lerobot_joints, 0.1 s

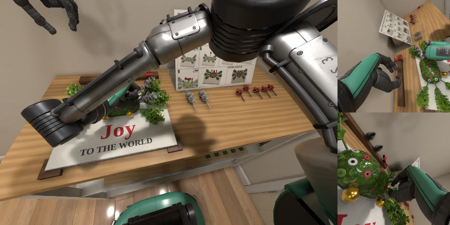R joints 129 -6 -114 102 64 -115 109, 495 7 870, 26 -58 -77, 88 -20 44, 3, tips 15 34 124, 16 60 125, 6 44 72, -10 40 65, -22 39 58. L joints 120 45 -75 76 118 -81 -34, 598 153 1050, 3 -7 -100, -33 94 -8, 30, tips 15 -25 125, 24 -70 125, 7 -70 125, -10 -41 66, -22 -39 60. Torso joints 131. Base. Head -14 36. Camera 205 -21 1155, 59 -20 -79, -23 -97 7
{"right_j1.pos": 129.0, "right_j2.pos": -6.0, "right_j3.pos": -114.2, "right_j4.pos": 101.9, "right_j5.pos": 64.1, "right_j6.pos": -115.1, "right_j7.pos": 109.1, "right_grip.pos": 3, "right_thumb_x.pos": 15.0, "right_thumb_y.pos": 33.6, "right_thumb_z.pos": 124.3, "right_index_x.pos": 15.6, "right_index_y.pos": 59.8, "right_index_z.pos": 125.4, "right_middle_x.pos": 6.1, "right_middle_y.pos": 43.6, "right_middle_z.pos": 72.1, "right_ring_x.pos": -9.7, "right_ring_y.pos": 40.2, "right_ring_z.pos": 64.8, "right_little_x.pos": -21.7, "right_little_y.pos": 39.3, "right_little_z.pos": 58.0, "left_j1.pos": 119.9, "left_j2.pos": 45.1, "left_j3.pos": -75.4, "left_j4.pos": 76.3, "left_j5.pos": 117.8, "left_j6.pos": -80.9, "left_j7.pos": -33.6, "left_grip.pos": 31, "left_thumb_x.pos": 15.2, "left_thumb_y.pos": -24.7, "left_thumb_z.pos": 124.8, "left_index_x.pos": 23.7, "left_index_y.pos": -69.8, "left_index_z.pos": 125.3, "left_middle_x.pos": 6.6, "left_middle_y.pos": -69.7, "left_middle_z.pos": 124.8, "left_ring_x.pos": -10.1, "left_ring_y.pos": -40.5, "left_ring_z.pos": 66.0, "left_little_x.pos": -21.6, "left_little_y.pos": -39.3, "left_little_z.pos": 59.6, "t1.pos": 130.6, "forward.pos": 0.0, "left.pos": 0.0, "turn_left.pos": 0.0, "pan.pos": -14.1, "tilt.pos": 36.1}

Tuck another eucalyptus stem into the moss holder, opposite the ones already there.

{"right_j1.pos": 133.5, "right_j2.pos": -5.7, "right_j3.pos": -112.4, "right_j4.pos": 102.9, "right_j5.pos": 67.8, "right_j6.pos": -114.7, "right_j7.pos": 108.3, "right_grip.pos": 10, "right_thumb_x.pos": 15.0, "right_thumb_y.pos": 28.6, "right_thumb_z.pos": 124.3, "right_index_x.pos": 14.6, "right_index_y.pos": 64.8, "right_index_z.pos": 125.4, "right_middle_x.pos": 6.6, "right_middle_y.pos": 42.8, "right_middle_z.pos": 73.6, "right_ring_x.pos": -9.8, "right_ring_y.pos": 40.4, "right_ring_z.pos": 65.0, "right_little_x.pos": -21.3, "right_little_y.pos": 39.4, "right_little_z.pos": 59.4, "left_j1.pos": 119.9, "left_j2.pos": 45.1, "left_j3.pos": -75.5, "left_j4.pos": 76.4, "left_j5.pos": 117.8, "left_j6.pos": -80.9, "left_j7.pos": -33.6, "left_grip.pos": 31, "left_thumb_x.pos": 15.1, "left_thumb_y.pos": -24.7, "left_thumb_z.pos": 124.8, "left_index_x.pos": 23.7, "left_index_y.pos": -69.8, "left_index_z.pos": 125.3, "left_middle_x.pos": 6.6, "left_middle_y.pos": -70.2, "left_middle_z.pos": 124.8, "left_ring_x.pos": -10.1, "left_ring_y.pos": -40.5, "left_ring_z.pos": 66.1, "left_little_x.pos": -21.5, "left_little_y.pos": -38.7, "left_little_z.pos": 59.5, "t1.pos": 130.8, "forward.pos": 0.0, "left.pos": 0.0, "turn_left.pos": 0.0, "pan.pos": -14.2, "tilt.pos": 36.1}
